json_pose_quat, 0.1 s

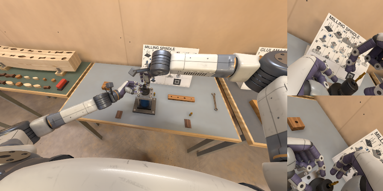R 530 53 238, 0 0 -100, 88 47 0, 40, tips 15 20 124, 23 74 125, 6 74 126, -10 40 65, -21 39 60. L 524 82 193, 20 -94 -29, -98 -21 0, 21, tips 16 -21 124, 15 -72 126, 7 -43 74, -10 -41 65, -21 -40 59. Camera 125 10 652, 61 8 -79, 13 -99 0
{"right": {"position": [0.530, 0.053, 0.238], "rotation": [0.001, 0.515, 0.857, 0.001], "gripper": 0.040, "thumb": [0.015, 0.020, 0.124], "index": [0.023, 0.074, 0.125], "middle": [0.006, 0.074, 0.126], "ring": [-0.010, 0.040, 0.065], "little": [-0.021, 0.039, 0.060]}, "left": {"position": [0.524, 0.082, 0.193], "rotation": [0.377, 0.625, -0.505, 0.462], "gripper": 0.021, "thumb": [0.016, -0.021, 0.124], "index": [0.015, -0.072, 0.126], "middle": [0.007, -0.043, 0.074], "ring": [-0.010, -0.041, 0.065], "little": [-0.021, -0.040, 0.059]}}

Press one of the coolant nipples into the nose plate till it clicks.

{"right": {"position": [0.531, 0.053, 0.268], "rotation": [0.001, 0.516, 0.857, 0.001], "gripper": 0.039, "index": [0.023, 0.075, 0.126], "ring": [-0.010, 0.040, 0.066], "little": [-0.021, 0.039, 0.059]}, "left": {"position": [0.519, 0.114, 0.203], "rotation": [0.377, 0.624, -0.505, 0.462], "thumb": [0.015, -0.022, 0.124], "middle": [0.007, -0.043, 0.073], "ring": [-0.010, -0.040, 0.066]}}
